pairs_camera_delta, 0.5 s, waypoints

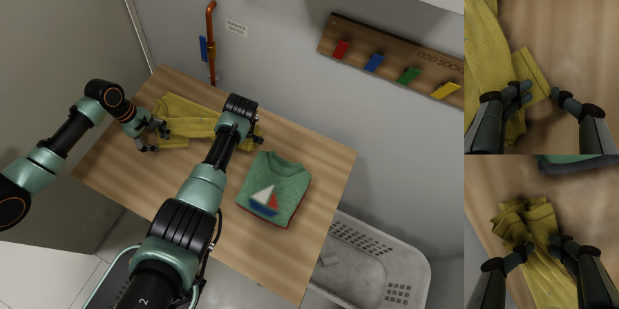R 10 -58 874, -3 18 98, -53 83 -17, 21, tips 0 -20 146, 12 19 147, -12 19 147. L -230 -41 871, 35 45 82, -48 84 -26, 28, tips 0 23 146, 12 -22 147, -12 -22 147. Base. Camera 1608, 2 -40 -91

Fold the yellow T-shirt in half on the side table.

R: position x=+0 y=+3 z=+4 rotation rx=+0.1 ry=+0.0 rz=+0.0 grip=+1 thumb thumb_x=+0 thumb_y=+0 thumb_z=+0 index index_x=+0 index_y=+0 index_z=-1 middle middle_x=+0 middle_y=+0 middle_z=-1 | L: position x=-1 y=+2 z=+5 rotation rx=+0.0 ry=-0.1 rz=+0.0 grip=-1 thumb thumb_x=+0 thumb_y=+0 thumb_z=+0 index index_x=+0 index_y=+0 index_z=+0 middle middle_x=+0 middle_y=+0 middle_z=+0 | base forward=+0 left=+0 turn_left=+0.0
